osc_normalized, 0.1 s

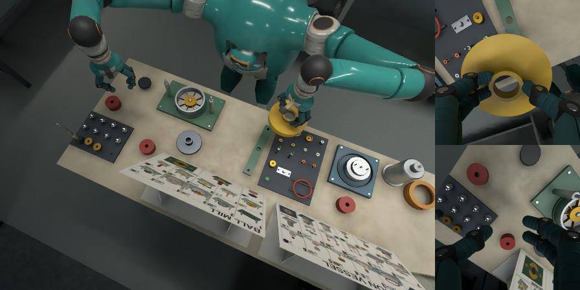R 489 -328 212, 0 -1 -100, -71 71 0, 40, tips 0 -29 145, 12 28 146, -12 28 146. L 361 228 184, 0 0 -100, -50 -87 0, 37, tips 0 27 145, 12 -27 146, -12 -27 146. Base. Camera 797 147 917, -31 -13 -94, -38 93 0

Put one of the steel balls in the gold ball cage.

[0.000, 0.000, 0.000, 0.000, 0.000, 0.000, 0.37, 0.000, 0.000, 0.000, 0.000, 0.000, 0.000, 0.000, 0.000, 0.000, 0.000, 0.000, 0.000, 0.000, 0.000, 0.000, 0.66, 0.000, 0.000, 0.000, 0.000, 0.000, 0.000, 0.000, 0.000, 0.000, 0.031, -0.085, -0.002]
